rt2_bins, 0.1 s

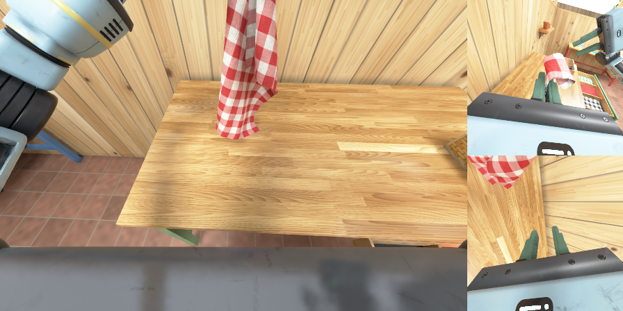R 559 -228 1232, 73 1 -69, 68 11 72, 28. L 640 -34 1208, 15 -98 -16, -99 -15 -1, 4. Base. Head 0 55. Camera 203 0 1249, 57 0 -82, 0 -100 0

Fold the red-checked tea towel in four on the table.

0 129 127 113 123 139 135 190 131 136 122 129 129 133 242 128 128 128 128 128
